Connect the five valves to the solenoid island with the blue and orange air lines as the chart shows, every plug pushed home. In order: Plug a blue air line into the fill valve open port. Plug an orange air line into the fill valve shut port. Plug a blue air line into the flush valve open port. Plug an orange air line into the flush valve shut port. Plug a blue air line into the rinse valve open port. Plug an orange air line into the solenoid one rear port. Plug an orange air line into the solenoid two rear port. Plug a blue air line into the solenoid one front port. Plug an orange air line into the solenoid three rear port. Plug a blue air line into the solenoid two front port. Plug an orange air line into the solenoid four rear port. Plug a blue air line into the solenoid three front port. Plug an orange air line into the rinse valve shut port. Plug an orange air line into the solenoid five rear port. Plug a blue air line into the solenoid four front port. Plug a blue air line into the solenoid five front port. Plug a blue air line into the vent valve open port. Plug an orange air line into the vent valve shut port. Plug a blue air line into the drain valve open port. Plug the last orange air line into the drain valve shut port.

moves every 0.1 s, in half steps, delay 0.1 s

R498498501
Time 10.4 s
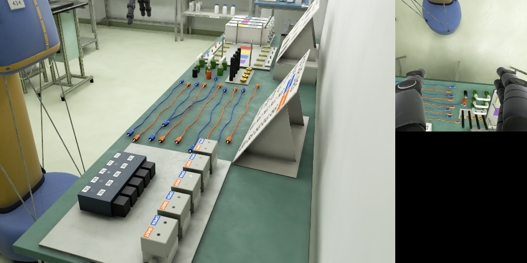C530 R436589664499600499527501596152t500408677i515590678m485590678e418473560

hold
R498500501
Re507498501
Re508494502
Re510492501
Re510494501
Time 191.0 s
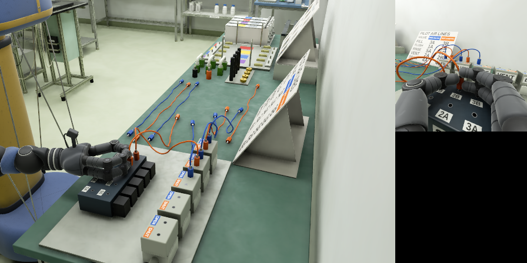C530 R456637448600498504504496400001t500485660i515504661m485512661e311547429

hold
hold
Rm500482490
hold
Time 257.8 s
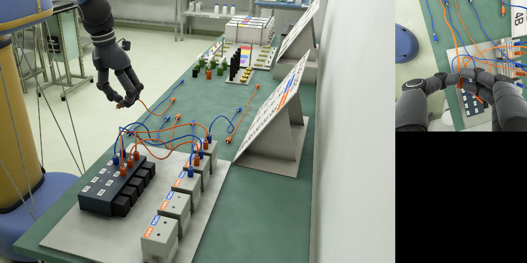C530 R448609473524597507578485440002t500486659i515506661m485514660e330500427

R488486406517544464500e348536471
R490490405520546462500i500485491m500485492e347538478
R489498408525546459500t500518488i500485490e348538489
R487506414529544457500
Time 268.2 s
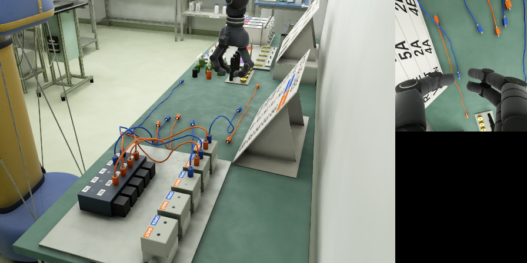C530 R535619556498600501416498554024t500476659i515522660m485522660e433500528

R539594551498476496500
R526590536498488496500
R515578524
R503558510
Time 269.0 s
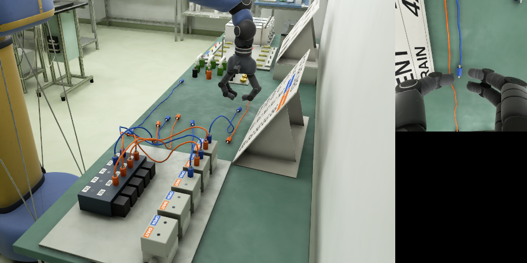C530 R543644564499600500410499543024t500476659i515522660m485522660e437524553

R494504501
hold
hold
hold
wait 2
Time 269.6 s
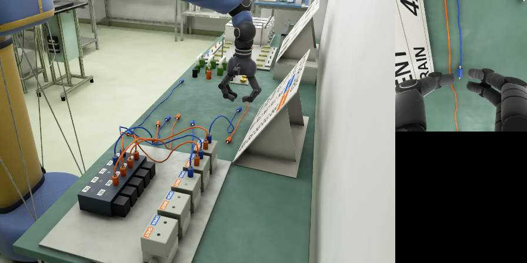C530 R543645564499600500410499543024t500476659i515522660m485522660e437524554

R489498501
R488498500
hold
hold
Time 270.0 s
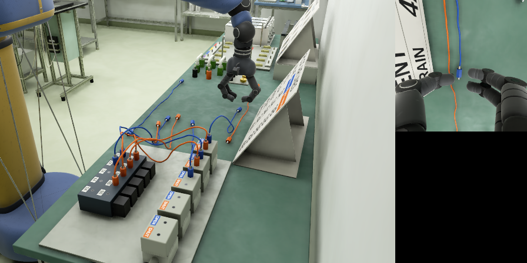C530 R542645564499600500410499543024t500476659i515522660m485522660e437523552

hold
R495516498499500494500i500499500m500499500
R495532496497500490500t500502499i500497499m500498499
R495540496498500492500t500501499i500499499m500499499
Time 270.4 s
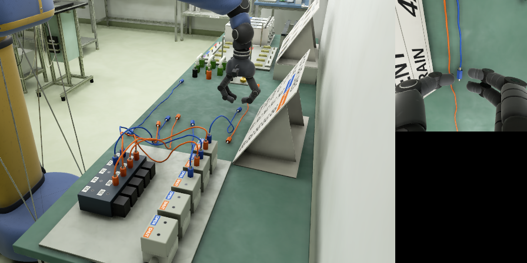C530 R542649563503600499410503543023t500476658i515521660m485522660e436524547

R498536501t500501500i500501500m500499500
R497528504499500498500m500500501
R496520505i500501501
R496510500499500498500
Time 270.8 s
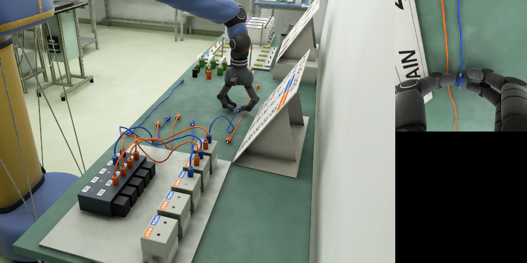C530 R542656564504600498410504543022t500477658i515522660m485521660e436529549

R495504498
R495500498
hold
Rt500504501i500495500m500495500
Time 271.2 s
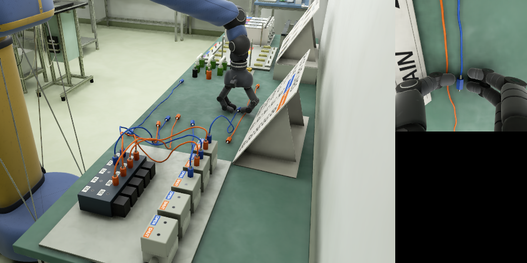C530 R542657563505600498410505543022t500477658i515522661m485521660e436530548

Rt500505501
Rt500505500i500494500m500495500
Rt500504500i500494500m500495500
Rt500503500i500494500m500495500
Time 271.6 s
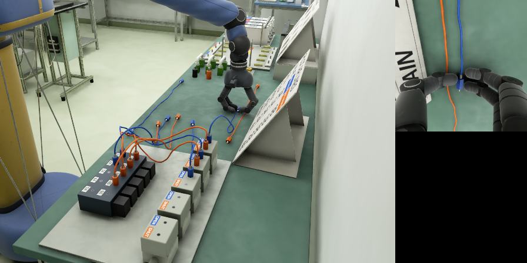C530 R542657563505600498410505543011t500482659i515516661m485516660e436530548

Rt500503500i500494500m500495500
Rt500499499i500494499m500500499
Ri500494499
Ri500494499
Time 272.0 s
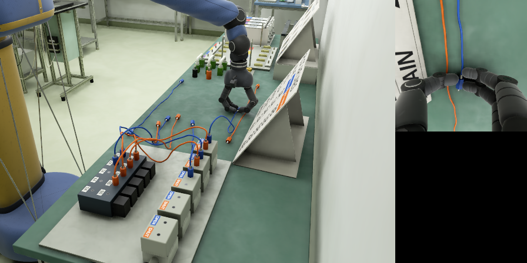C530 R542657563505600498410505543007t500482659i515509660m485514660e436530548

Ri500494500
Rt500501500i500499500
Rt500505498i500498498m500497499
hold
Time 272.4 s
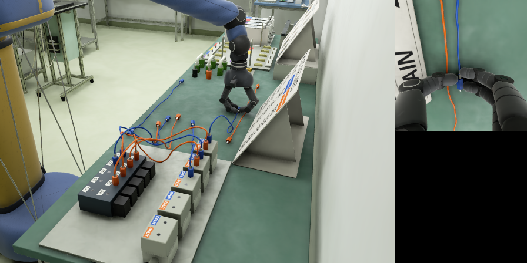C530 R542657563505600498410505543006t500482658i515506661m485514660e436530548

R496492500
R496486502
R495476503t500503499
R495470503
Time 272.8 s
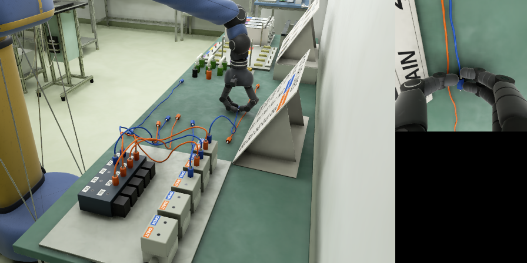C530 R542655563505600498410505543004t500484658i515507660m485514660e436528547

R496472500
R495482503i500497498
R494490501
R496492500m500497499
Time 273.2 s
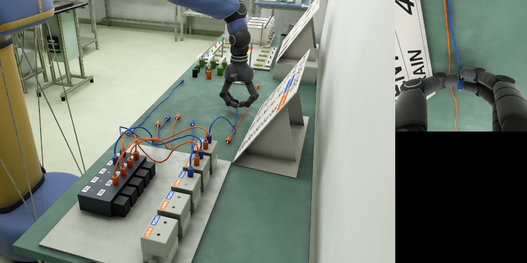C530 R542651563505600498410505543004t500484658i515507660m485514660e436524545

hold
R496496502
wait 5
R496498502
hold
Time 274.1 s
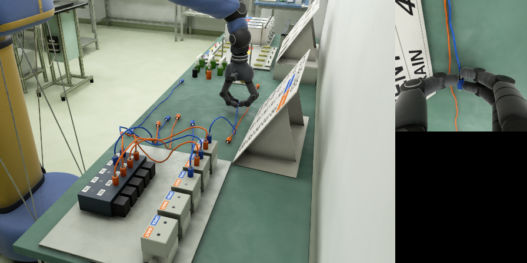C530 R542651563505600498410505543004t500484658i515507660m485514660e436524545

hold
R496496502
hold
R492488498500500496500
R485468490500500491500
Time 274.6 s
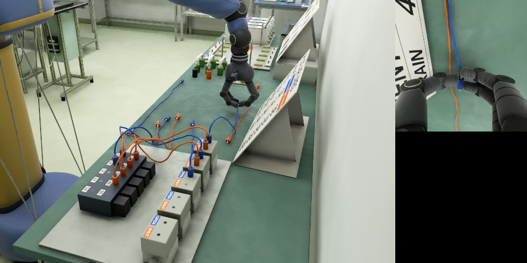C530 R542650563506600498410506543004t500484658i515507660m485514660e436523543

R480446479502502487500
R474434478505506484500e476440381
R472426474506512478500e466438375
R466424471510518476500e455440372
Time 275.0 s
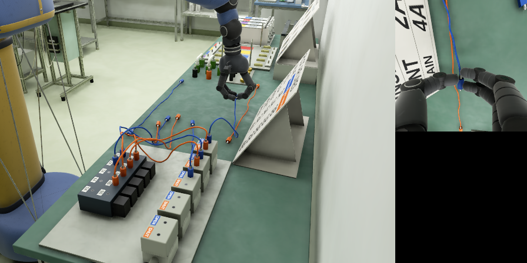C530 R538638558518598499413517547004t500484658i515507660m485514660e430509516

R463420465512522475500
R455436459514528476500
R454442452519536476500
R451450447523540476500
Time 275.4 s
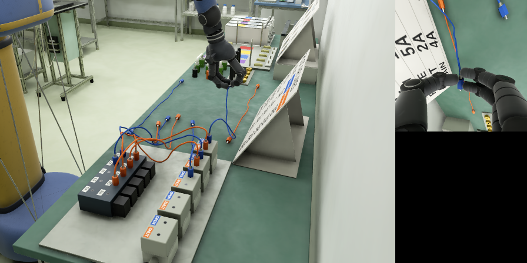C530 R529623549537593502430526566004t500484658i515507660m485514660e416501488

R447458445528544476500
R443466442532550476500e403528380
R442472440538556477500e400538388
R442476440544558476500e391550391
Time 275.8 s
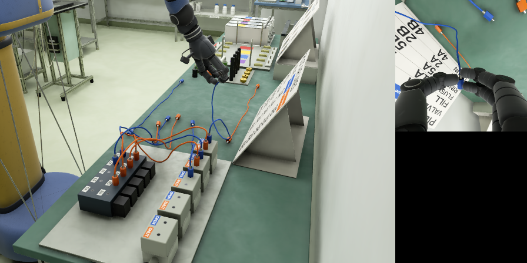C530 R518616537554584505464518591004t500484658i515507660m485514660e396505463

R441482438549560478500e383560398
R441486437556562481500e379564407
R446484438562562480500e375562418
R445490441565560481500e374564427
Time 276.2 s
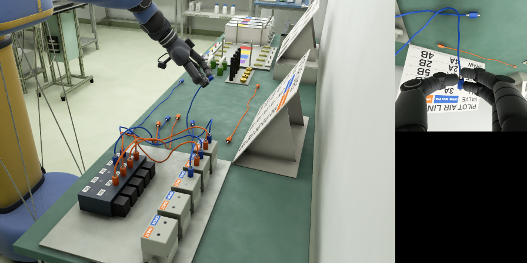C530 R507612523569572507509482598004t500484658i515507660m485514660e370516444

R446490443568556483500e376560440
R449492444571554484500e379556450
R449492444574552485500e379554457
R447492445576550484500e382544464
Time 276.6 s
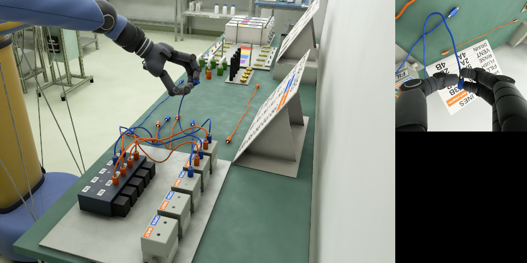C530 R496609511580559509540436565004t500484658i515507660m485514660e345527433

R445496441576548486500
R446494443578544485500
R447496440579540487500t500504498i500496498m500496498
R444496439581536486500e400516484
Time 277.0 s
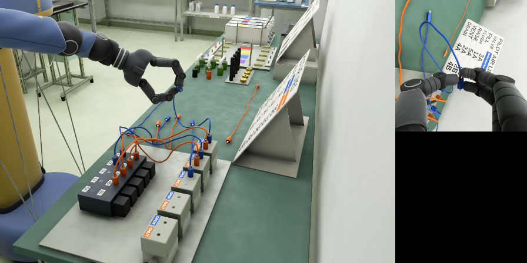C530 R485608499588546510546411504004t500484658i515507660m485514660e322533428

R442496436581532486500t500505498m500495498e406506487
R440498432579530487500i500495498e410502490
R437498430577526487500t500506497i500495497e417498493
R433500427576522486500t500507497i500494497m500494497
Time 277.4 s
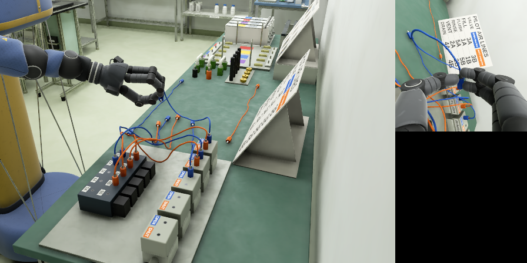C530 R472607484594531511532423444003t500484658i515506660m485514660e303533425

R431502424572518486500
R429506420568514488500t500508496i500493496m500493497
R425510416564510488500
R423512412559508491500t500509495m500492496
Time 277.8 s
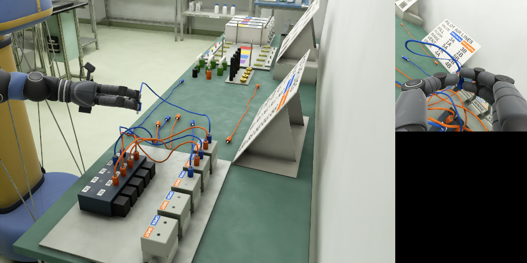C530 R457607467598517512518460410003t500485659i515506660m485513660e287530425

R422518411552506490500i500492496
R420522412545504491500t500510495m500491496
R421538418536502492500t500510494i500491495
R424554423527502490500t500511494m500490495
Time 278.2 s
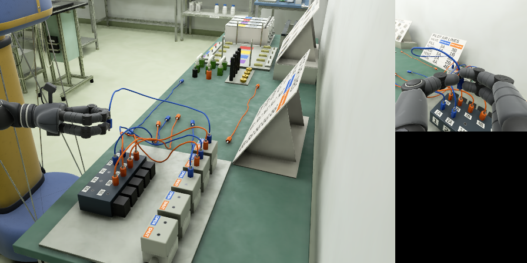C530 R440612448599507513514492401002t500485659i515505661m485513661e278527426

R444578448518500490500t500512493i500491494e525546504
R474596478507500492500i500490494m500489494
R516580500
R547552511500502496500
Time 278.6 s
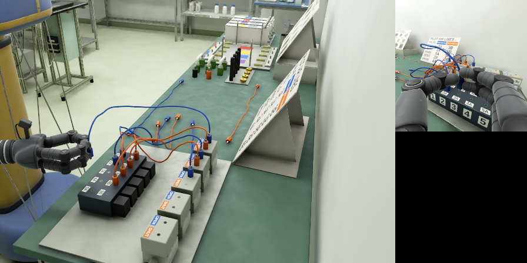C530 R434629441599501514514499401002t500485659i515505660m485513661e284538427

R554520512t500513492i500489494m500488494
R537506509
R519498506t500514491i500489493m500487493
R509498504
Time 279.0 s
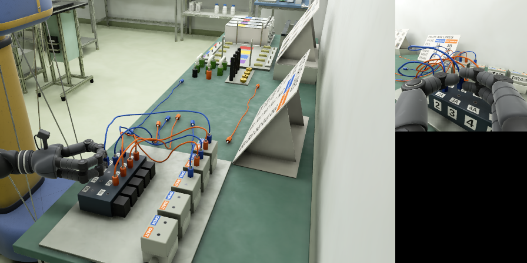C530 R443632442599500513513499401002t500485659i515505661m485513661e290544428

R506498503t500516491i500488492m500486493
R505498504
Rt500516490i500487491m500485492
Rt500517489i500486491
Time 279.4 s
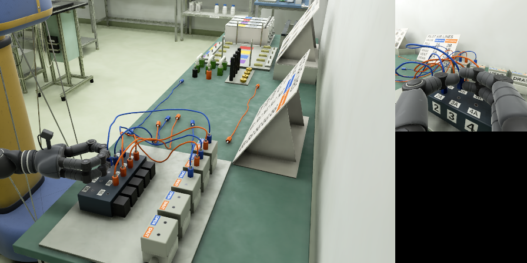C530 R444632442599500513513499401001t500486659i515505661m485513661e291545428

hold
Rt500518488m500484491
R499496503
Ri500485490m500483491
hold
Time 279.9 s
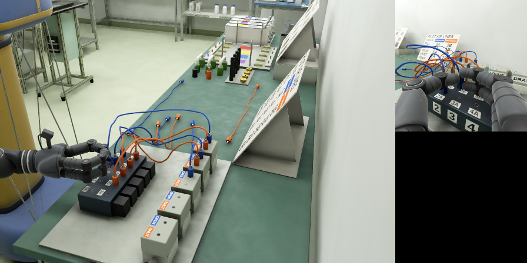C530 R444632442599500513513499401001t500486659i515505661m485513661e291545428

hold
Rt500519487i500485490m500483490
R502496504
hold
hold
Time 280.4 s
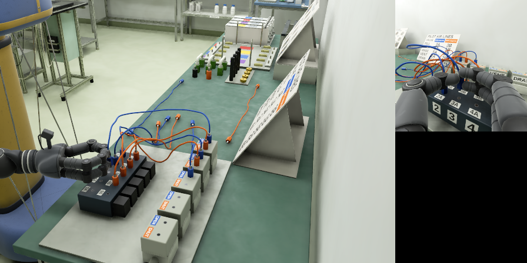C530 R444632442599500513513499401001t500486659i515504661m485513661e291545428

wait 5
R499496503
hold
hold
R490508503496500500500
R481518503492500498500
R487516505
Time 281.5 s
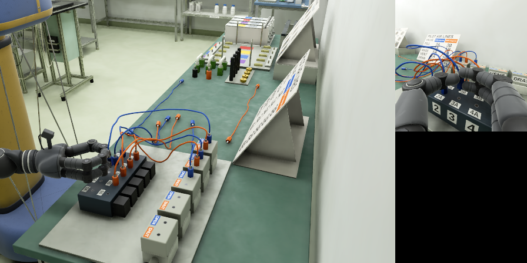C530 R443634442599500513513497401001t500486659i515504661m485513661e291546428

R500508504
R508502502
R507502501
R503502501
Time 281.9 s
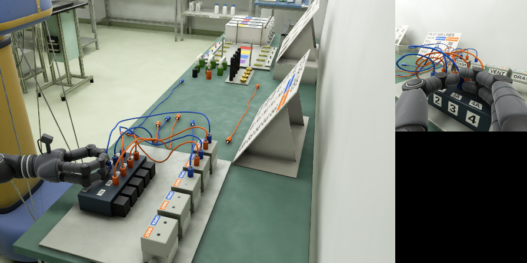C530 R443636442599499513513495401001t500486659i515504661m485513661e292548429

R499504503
R496508502
R496510502
hold
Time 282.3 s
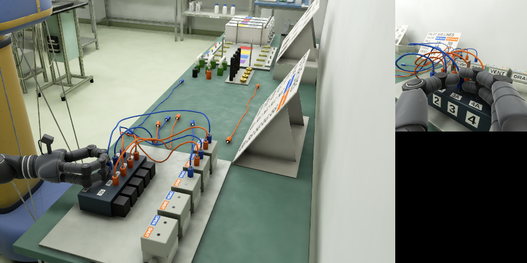C530 R443637442599499513513495401000t500486659i515504661m485513661e292548429

hold
hold
hold
hold
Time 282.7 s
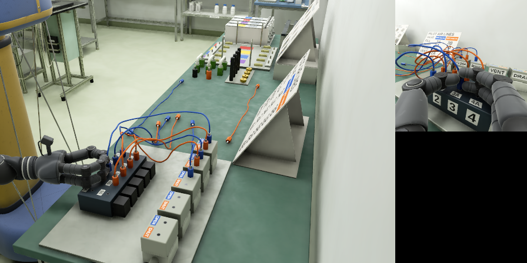C530 R443637442599499513513495401000t500486659i515504661m485513661e292548429

R499510503
R498516501
R498520501e516516505
R498522501
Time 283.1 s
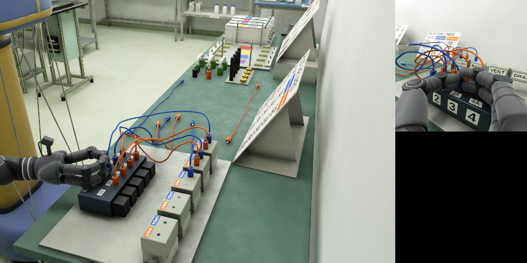C530 R443638442599499513513495401000t500486660i515504661m485513661e294549429

R500516500
hold
R498510501
R498502501
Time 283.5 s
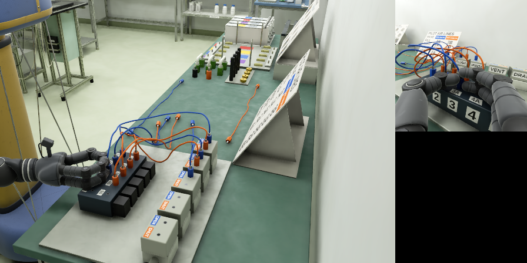C530 R443639442599499513513495401000t500485660i515504661m485513661e294549429

R499500503
R499498503
hold
hold
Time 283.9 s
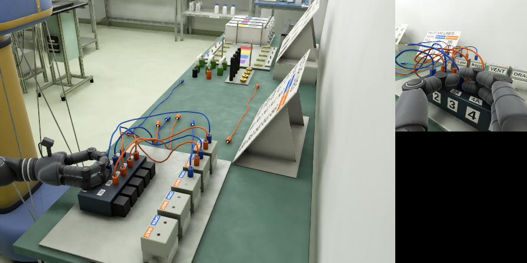C530 R443638442599500513513495401000t500485660i515504661m485513661e293548429

Rt500517489i500488491m500485492
R499496503t500507495i500500496m500495496
Rt500495500i500512499m500506499
Rt500491499i500516499m500510499
Rt500489500i500516500m500510500
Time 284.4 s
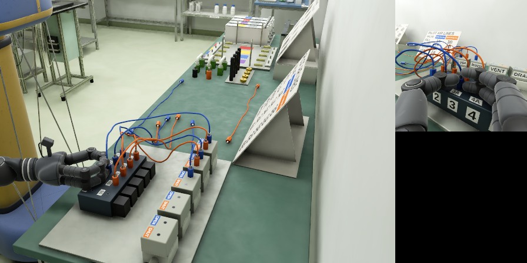C530 R443638442599500513513495401011t500482659i515514660m485517660e293548429

Rt500493499i500510500m500509500
Rt500498500i500504500
hold
Ri500499500m500499500
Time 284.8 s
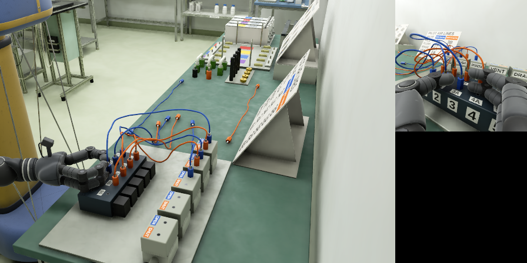C530 R443638442599499513513495401026t500475659i515523660m485525660e293548429

Rm500498500
R497496504m500497500
hold
R497494504
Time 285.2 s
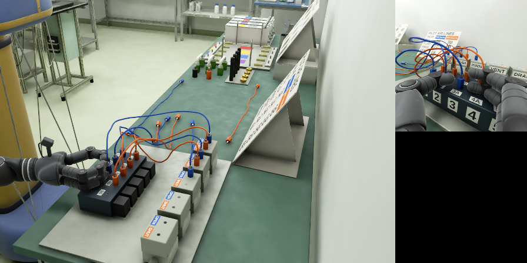C530 R443638442599499513513495401025t500476659i515522660m485523660e293548429

R495494503
R484492500
R470488498
R451478497
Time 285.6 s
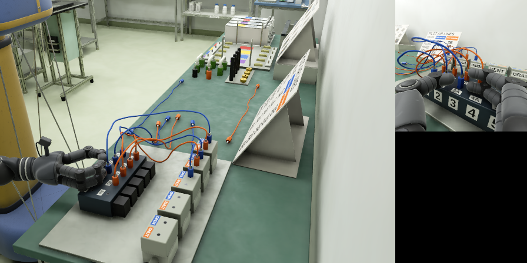C530 R439637442599500513513495401024t500476659i515522660m485522660e291547429

R434466495
R447444506500500504500
R486414524499500514500
R526398538494498526500
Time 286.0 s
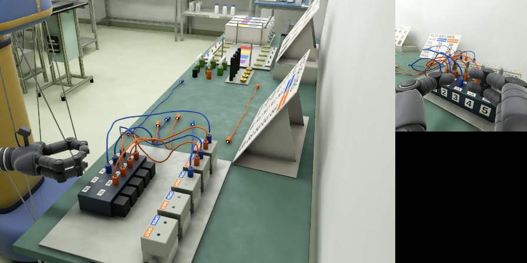C530 R430626443599504512512496401024t500476659i515522660m485522660e280533426

R550404546488496536500
R560420547481494540500
R563436548475492541500
R562450546469490540500
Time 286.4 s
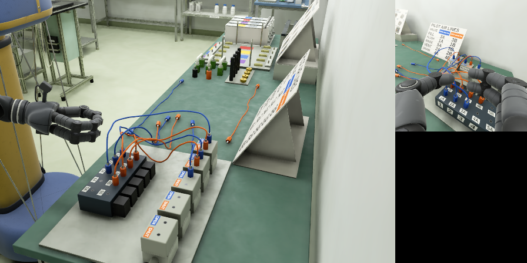C530 R442610452594531512517487402024t500476659i515522660m485522660e273519425

R564460547465486540500
R564468547463482541500e569506492
R566474546463478541500e596512493
R571478550459474543500e627516495
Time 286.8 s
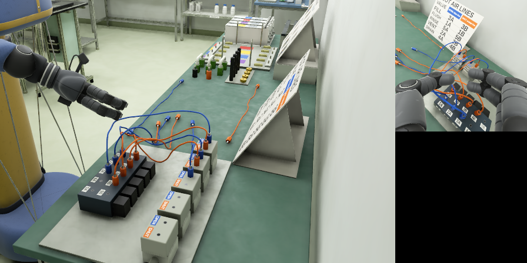C530 R456605461581558511534470411024t500476659i515522660m485522660e286520424

R571482550462474543500e650510500
R565486549466472541500e660508509
R563488545469472540500e664500518
R563492545475474538500
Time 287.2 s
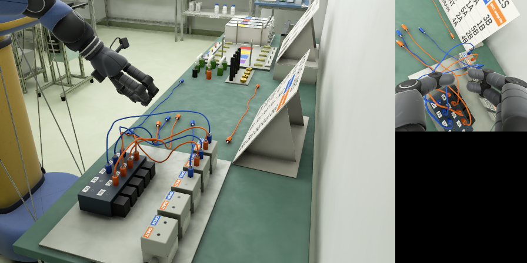C530 R470603470559580508561463430024t500476659i515522660m485522660e317521425

R563494545478476539500
R563498548482480537500
R563500548483482536500e665474560
R560502547488482536500e661452570
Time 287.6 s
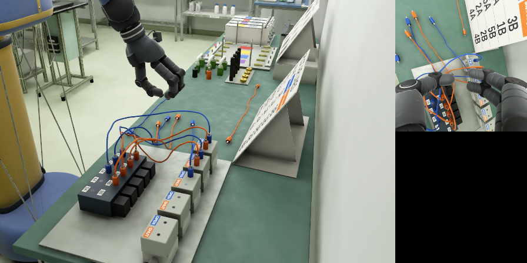C530 R483604478535593505580473446024t500476659i515522660m485522660e352518434

R560502547490486533500e651452577
R561504544491490530500e643462586
R560506547493490529500e640460594
R560512547494492526500
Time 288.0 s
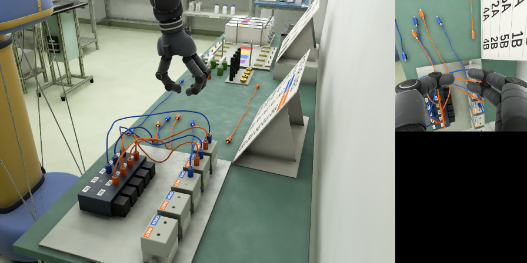C530 R495605487513599503589490455024t500476659i515522660m485522660e382507451

R563512545495494523500e624482610
R568516550494494519500e618482616
R578528560496492509500e609474625
R583544564497492504500e599478628
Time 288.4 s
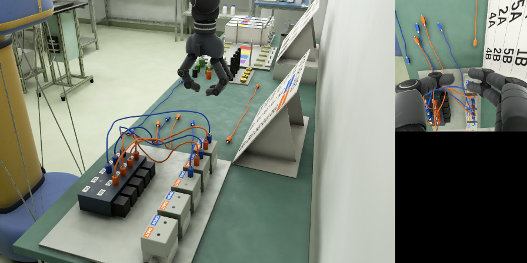C530 R510609497499600501592501460024t500476659i515522660m485522660e406502474

R578566560497492499500e585510622
R566586550498492496500e569550610
R553596539500492496500e554570591
R536600528e541580584
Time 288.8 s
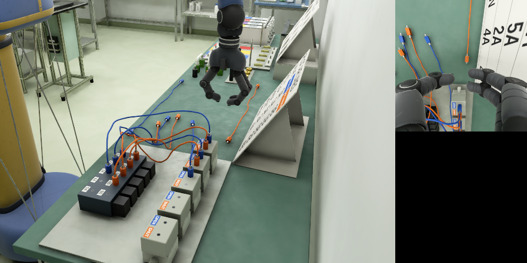C530 R526625507498600500594502465024t500476659i515522660m485522660e421507497

R519598519499498498500e529582566
R511574512
R499556507
R499526503
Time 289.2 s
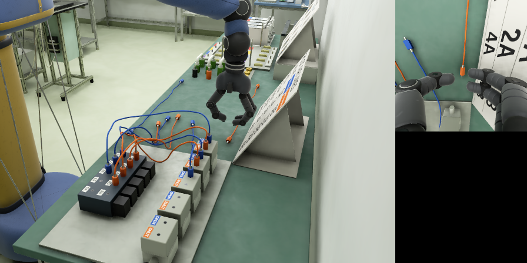C530 R529642510498600500594502466024t500476659i515522660m485522660e426519507

R495518503
R495512503
R496504502
R497502504
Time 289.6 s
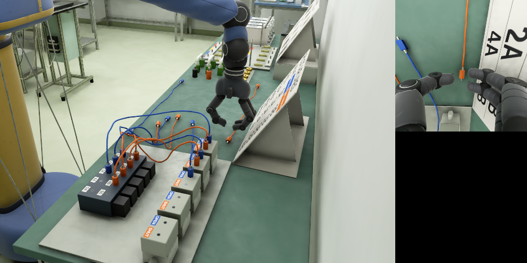C530 R529645510499600500594501466024t500476659i515522660m485522660e426521507

hold
hold
hold
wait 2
R494496501
